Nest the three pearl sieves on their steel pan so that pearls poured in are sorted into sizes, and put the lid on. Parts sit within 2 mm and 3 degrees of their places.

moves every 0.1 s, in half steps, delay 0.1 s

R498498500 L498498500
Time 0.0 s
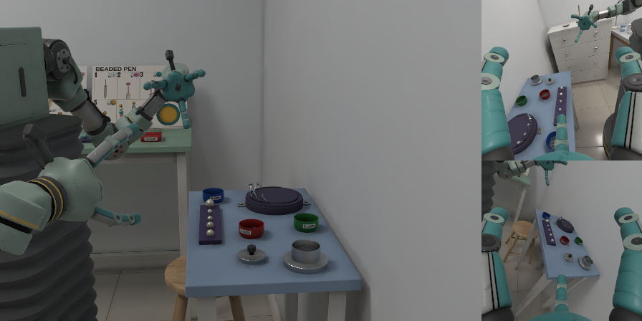C515 R447558444528507596596500472142t500418647i571541647m429541647e360552381 L458548582513507401406470485142t500582647i571459647m429459647e399590631

B503497500
B511488500
B521477500
B531467500
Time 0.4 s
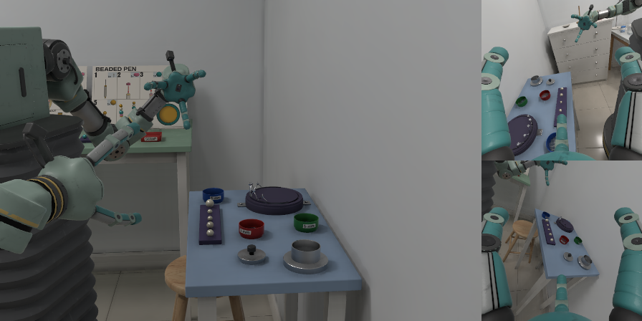C515 R448558442528508596596500472142t500418647i571541647m429541647e361552379 L459548581513506401406470485142t500582647i571459647m429459647e400590629

B538459499
B542455499
B541456500
B537461500
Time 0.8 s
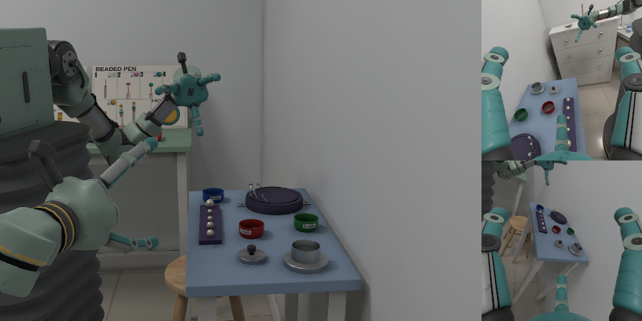C515 R460559416528507596596501472142t500418647i571541647m429541647e373552355 L472548555513507401406470485142t500582647i571459647m429459647e412590604

R492492511 B530468500
L492498511 B520479500
B509490500
hold
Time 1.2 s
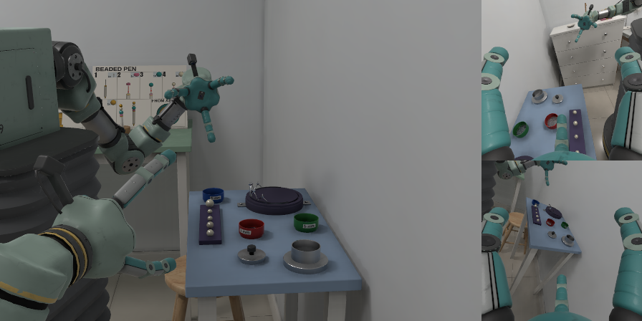C515 R466559405528507596596501472142t500418647i571541647m429541647e378551344 L477548543513507401406470485142t500582647i571459647m429459647e417590594

hold
hold
hold
hold
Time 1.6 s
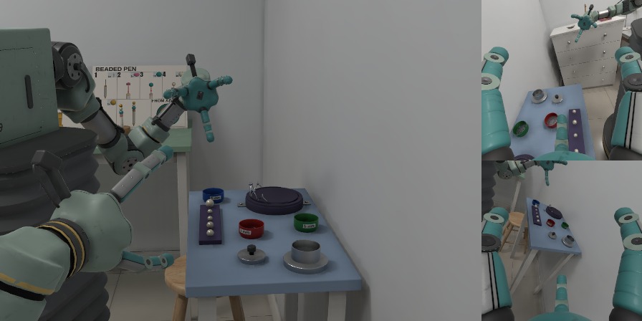C515 R465558407528507596596500472142t500418647i571541647m429541647e378551343 L476548545513507401406470485142t500582647i571459647m429459647e417590593

hold
hold
hold
hold
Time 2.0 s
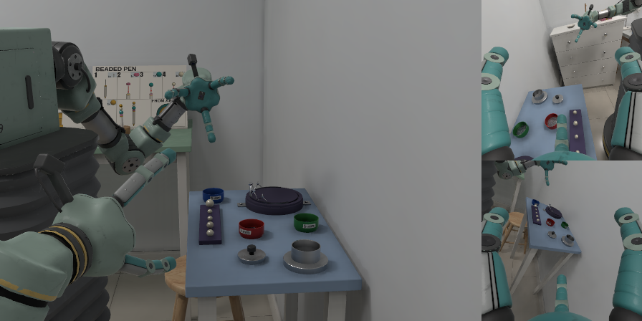C515 R465558406528507596596500472142t500418647i571541647m429541647e378552343 L477548544513507401406470485142t500582647i571459647m429459647e417590593

hold
hold
L505508495516500501500t500496500i496502500m504502500
L512518490530500503500t500488500i489506500m511506500
L521530481544500505500t500488500i490506500m510506500
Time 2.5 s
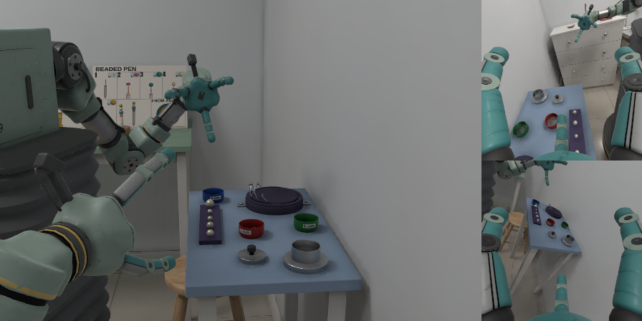C515 R465558406528507596596500472142t500418647i571541647m429541647e378552343 L477548544513508401406470485142t500581647i570460647m430460647e417590593

L526540476548500506500t500490500i491506500m509506500
L534552469548500506500t500494500i491506500m509506500
L538560466548500504500t500495500i490506500m510505500
L541566462548500504500t500495500i490505500m510505500
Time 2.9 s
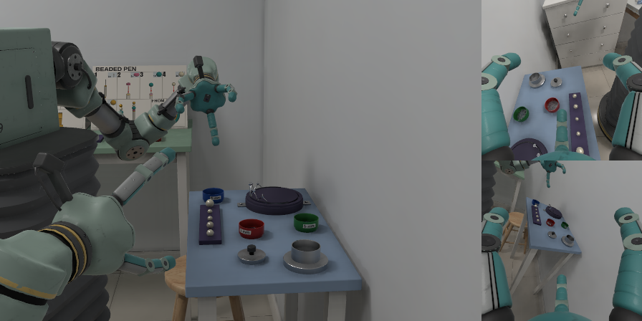C515 R465558406528507596596500472142t500418647i571541647m429541647e378552343 L481555541512532406407472478116t500567647i557468647m443468647e420581601

L541566460550500504500t500494500i490505500m510505500e552448517
L539566462550498506500t500492500i490505500m510506500
L537564461548498506500t500492500i491505500m509505500
L536566463548498504500t500491500i496503500m504503500
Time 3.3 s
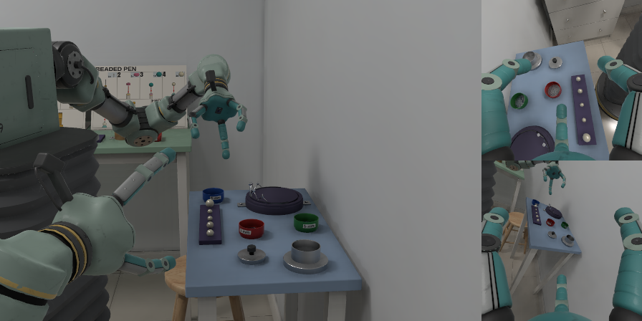C515 R465558406528507596596500472142t500418647i571541647m429541647e378552343 L488567535510557418407475471092t500559647i545474647m455474647e428572604

L536568463548500504500t500491500i497502500m503502500
L536572465550500504500t500492500e575464478
L534574465548500504500t500500499i495503499m505503499e579476462
L532576465548500504500t500497499i491505498m509505498e579488450
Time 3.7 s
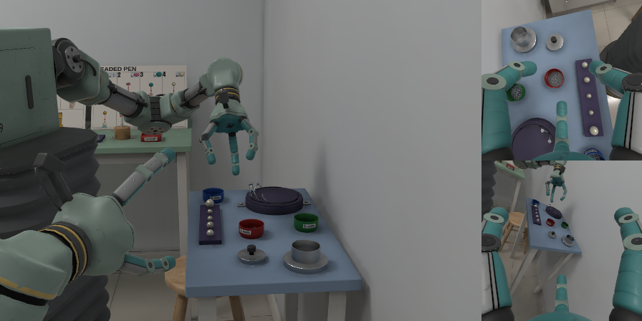C515 R465558406528507596596500472142t500418647i571541647m429541647e378552343 L495579529508577436408481465077t500548647i540477647m460477647e439565604

L532576465548500504500i498501500m502501500e579492442
L530576466550500504500t500497500i503498500m497498500e578494436
L530574468550498504500i505497501m495497501e577496430
L522570475550500504500
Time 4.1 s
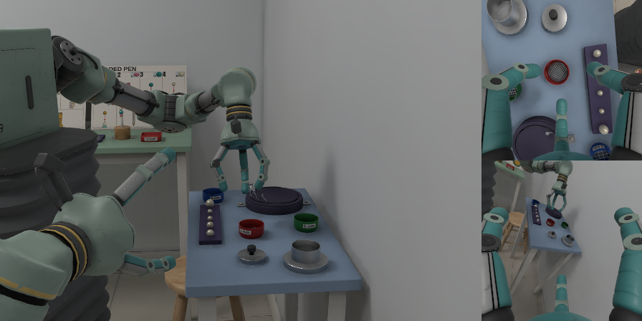C515 R465558406528507596596500472142t500418647i571541647m429541647e378552343 L500592525505591459409488461069t500546646i536479646m464479646e451563596

L517562481548500506500
L510548487548500506500e565468440
L505536493546500506500e560460445
L502520498534500502500e545464461
